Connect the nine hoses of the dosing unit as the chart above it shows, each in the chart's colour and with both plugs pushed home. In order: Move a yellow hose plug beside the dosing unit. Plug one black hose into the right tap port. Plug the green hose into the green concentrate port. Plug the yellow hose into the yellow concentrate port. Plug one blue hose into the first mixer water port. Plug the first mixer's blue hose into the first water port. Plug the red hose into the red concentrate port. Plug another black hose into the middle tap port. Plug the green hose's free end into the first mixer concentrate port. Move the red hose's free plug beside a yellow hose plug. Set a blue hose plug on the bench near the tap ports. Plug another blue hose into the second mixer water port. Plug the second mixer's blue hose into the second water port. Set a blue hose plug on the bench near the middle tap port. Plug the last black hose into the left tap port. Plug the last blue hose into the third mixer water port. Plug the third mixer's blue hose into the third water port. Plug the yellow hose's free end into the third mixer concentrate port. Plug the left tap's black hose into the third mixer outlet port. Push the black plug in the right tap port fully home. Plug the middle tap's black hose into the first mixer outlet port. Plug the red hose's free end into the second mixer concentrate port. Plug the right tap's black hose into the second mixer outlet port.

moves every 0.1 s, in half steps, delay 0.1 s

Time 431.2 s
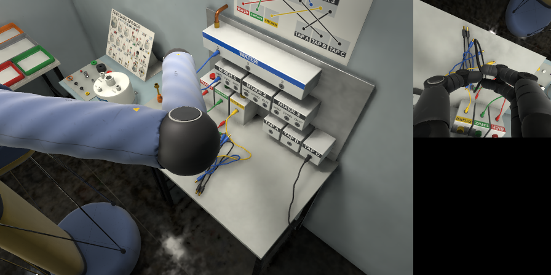C553 R472730425500600501410500544000t500489659i515507661m485509660e485603327

R508460490498496500500
R510458494500496500500
R510462492500496500500
R512460490
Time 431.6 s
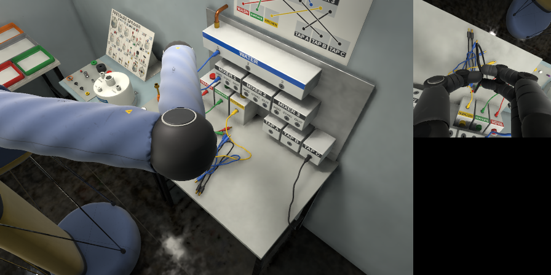C553 R474722423500600501409500542000t500489659i515507661m485509660e484599322

R510460488498498500500
R510460488498496500500e494482480
R510460490
R508460492500496500500
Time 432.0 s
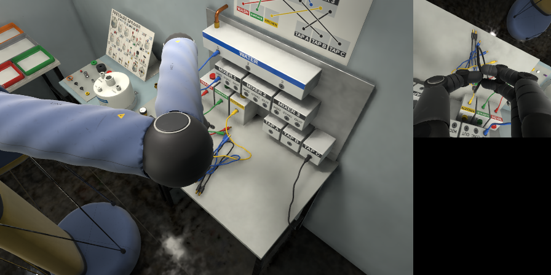C553 R477714420500600501408500539000t500489659i515507661m485509660e482596318

R506466492500496500500e492484484
R508468494
R504476496498498500500e496478494
R502482498e496476498
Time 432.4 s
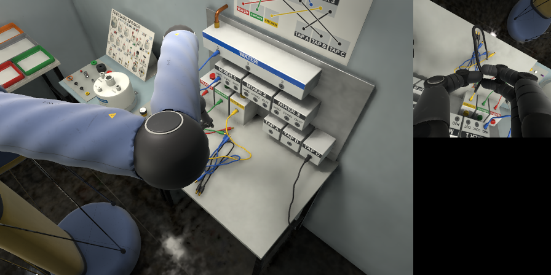C553 R479707419500600501407500537000t500489659i515507661m485509660e481592315

hold
hold
hold
hold
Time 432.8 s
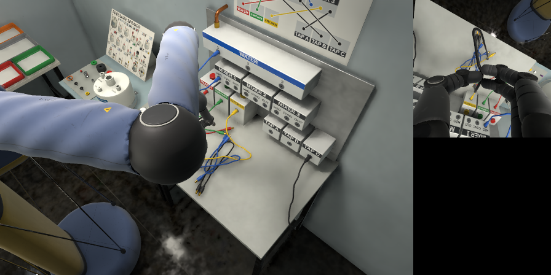C553 R480705418500600500407500537000t500489659i515507661m485509660e481588316

hold
R496496500
hold
R494496500
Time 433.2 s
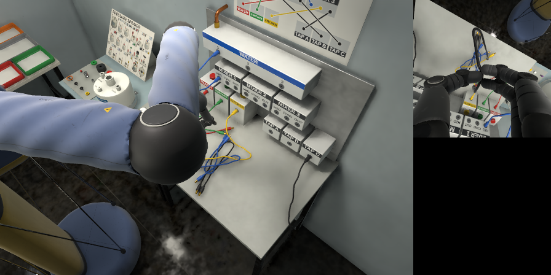C553 R480705418500600500407500537000t500489659i515507661m485509660e481588316

hold
hold
hold
R504496498
R512498494
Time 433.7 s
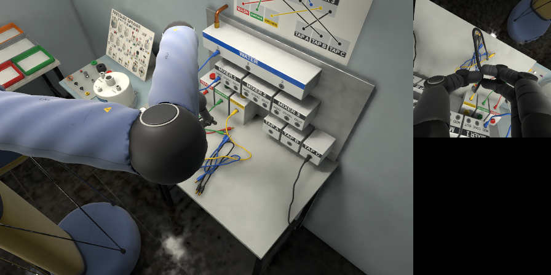C553 R480705418500600500407500537000t500489659i515507661m485509660e481588316

R520498490
R526498485502502498500
R536500483
R542502479500502498500
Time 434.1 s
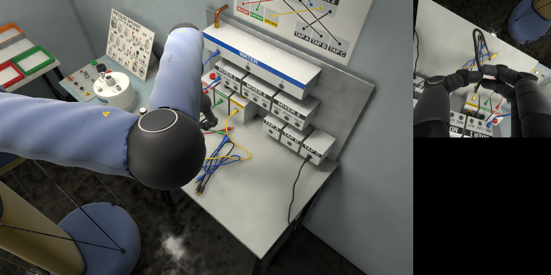C553 R484705416500600501407500537000t500489659i515507661m485509660e480589313

R546502479e496502486
R548502479500502500500
R546500481
R544502479500502498500
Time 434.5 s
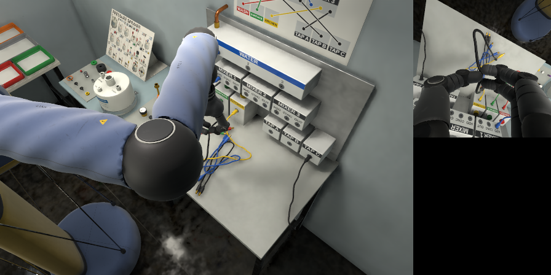C553 R495706412500600501408500538000t500489659i515507661m485509660e479590310

R546498479
R546500479500502498500
R546502479500504498500
R546508479e498502498
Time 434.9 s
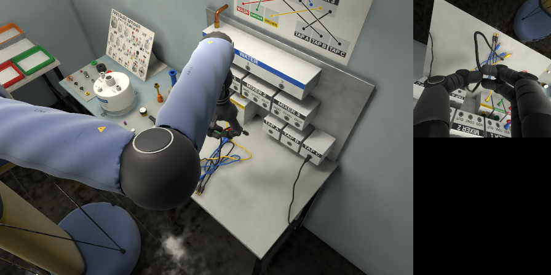C553 R505707407500600501408500539000t500489659i515507661m485509660e478592307

R544516481500504498500
R538524483500504498500
R530532485500504498500
R526538487500504498500
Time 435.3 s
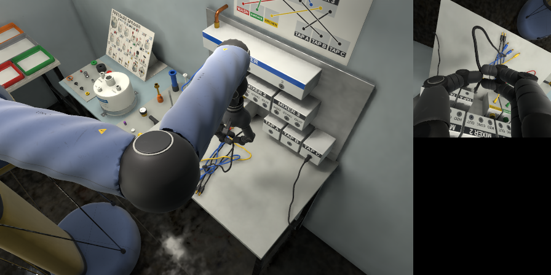C553 R515711403500600501409500542000t500489659i515507661m485509660e478593307

R520542490500504498500
R514546490500506498500
R514546490500506498500
R514546488500504500500e506516510
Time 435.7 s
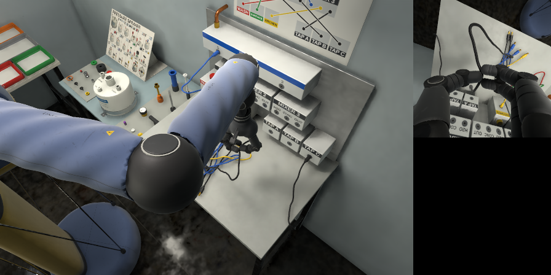C553 R520721401500600500411500545000t500489659i515507661m485509660e479597308

R512548490500504500500
R512548490500506498500
R512548490502506498500
R514546488502506498500
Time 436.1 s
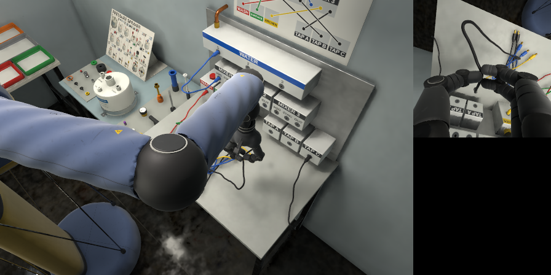C553 R524732398500600500412500548000t500489659i515507661m485509660e480600310

R512546486502508498500
R512546488502508498500
R512548488502510498500e504520512
R510548488502510498500
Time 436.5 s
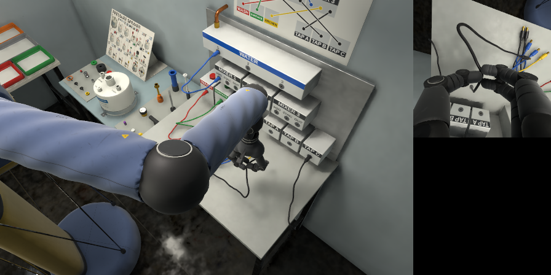C553 R527743396501600501415500553000t500489659i515507661m485509660e481605311

R508544488502510498500
R508544484502510498500
R508548486502510498500
R508548486500510498500
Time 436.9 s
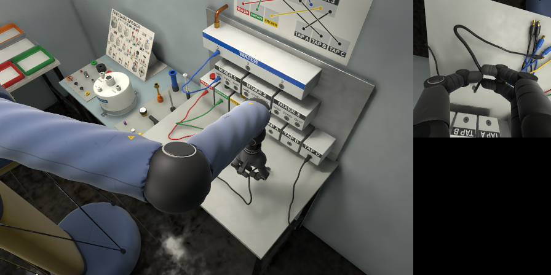C553 R530754393501600502419500559000t500489659i515507661m485509660e481609313

R508548486500510498500
R510546486502510498500e504524514
R508546486502508498500
R508548486502508498500
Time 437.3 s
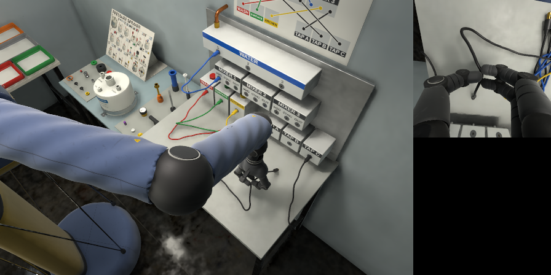C553 R532765390502600502424500565000t500489659i515507661m485509660e482614315

R506550486502510498500
R506546488502510498500
R504548492500508498500
R504546496500506498500
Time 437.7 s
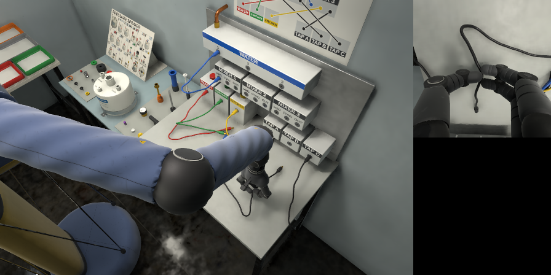C553 R535776387502600502428500570000t500489659i515507661m485509660e482620317

R502542498500506498500
R500534498e504524522
R500524498502502498500
R498516500502502498500
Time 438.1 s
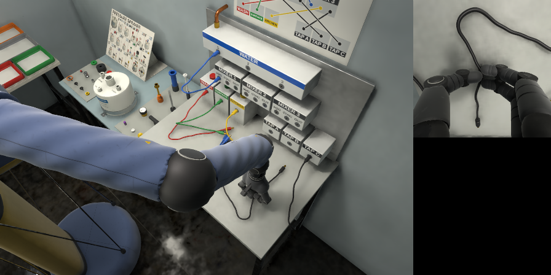C553 R536786386503600502431500573000t500489659i515507661m485509660e483625321

hold
hold
R498496500
hold
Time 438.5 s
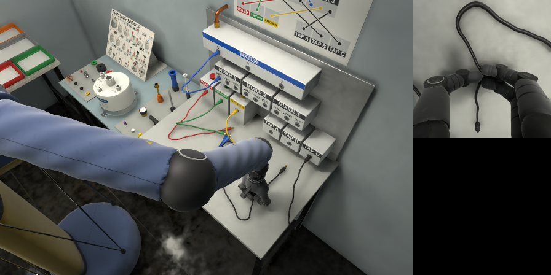C553 R536789386503600503432500573000t500489659i515507661m485509660e483627321

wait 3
Rt500505496i500496497m500496497
Rt500498498i500504499m500504499
Rt500489500i500513499m500512499
Rt500487500i500516500m500514500
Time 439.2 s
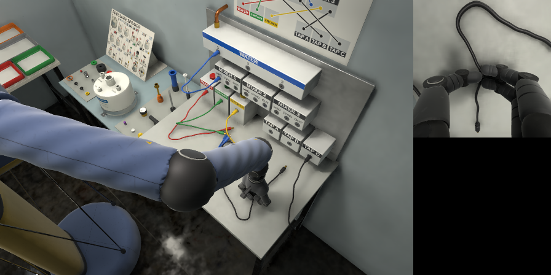C553 R536789386503600503432500573000t500488658i515508660m485511660e483627321

Rt500488501i500514500m500512500
Rt500494500i500507500m500506500
Rt500498500m500502500
hold
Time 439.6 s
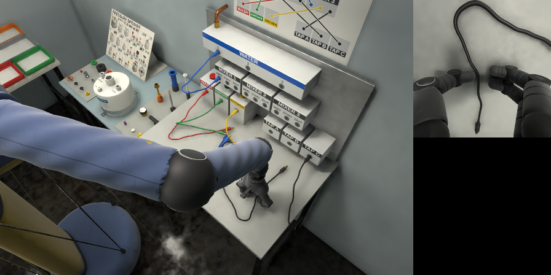C553 R536789386503600503432500573027t500475658i515523660m485524660e483627321

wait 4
R500486502
R504476504502502498500
R510466508
R514464510504502496500
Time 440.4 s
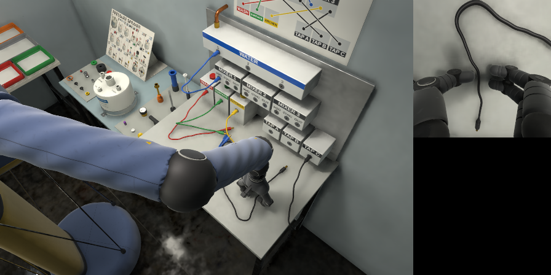C553 R537787386504600503432500574027t500475659i515524660m485524660e483626320

R526464523504504496500
R539472533e513498540
R547480545
R549486549500502500500
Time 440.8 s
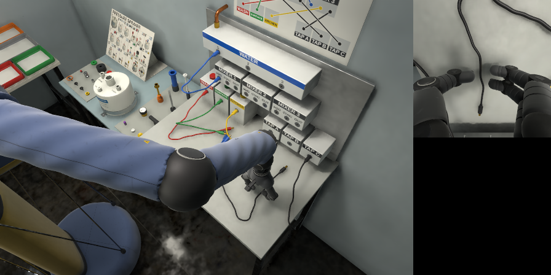C553 R543780391506600506434500575027t500475659i515524660m485524660e484624322

R549490547
R547490545500502498500
R545490545
R545490545500502498500e511516576
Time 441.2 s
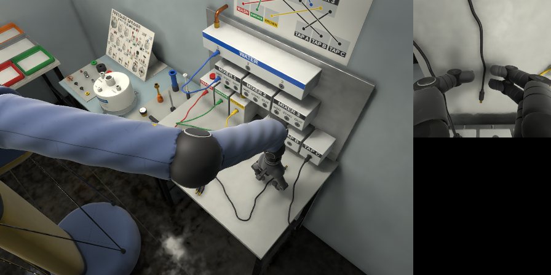C553 R554779401506600506435499576027t500475659i515524660m485524660e486626334

R541490539
R535490533
R524492524
R516492516500502498500
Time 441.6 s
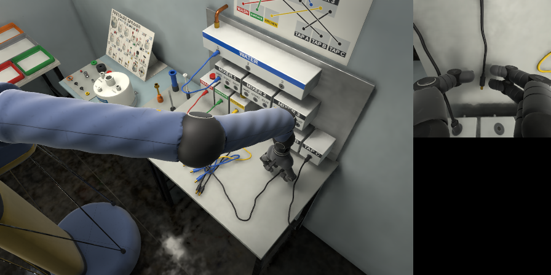C553 R563778409506600506435499576027t500475659i515524660m485524660e488627347

R508494508
hold
R496496500
hold
